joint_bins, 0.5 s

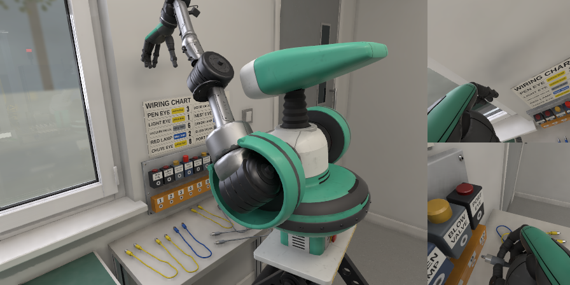R joints 93 76 -108 110 -136 81 -23, 490 -447 157, 51 2 -86, -19 -97 -13, 2, tips 17 34 106, 18 57 108, 7 45 62, -11 43 56, -22 42 51. L joints 142 -17 -85 9 -90 100 -154, 515 -20 690, 3 0 -100, -100 0 -3, 96, tips 15 12 123, 21 -106 124, 4 -106 125, -13 -107 122, -28 -104 102. Torso joints 319. Base. Camera -227 649 666, 60 -75 -27, -79 -61 -5

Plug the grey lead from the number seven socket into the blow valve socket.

137 137 139 132 141 130 108 2 128 128 128 128 128 128 128 128 128 128 128 128 128 128 128 128 129 128 130 128 128 129 255 128 128 128 128 128 128 128 128 128 128 128 128 128 128 128 128 128 128 128
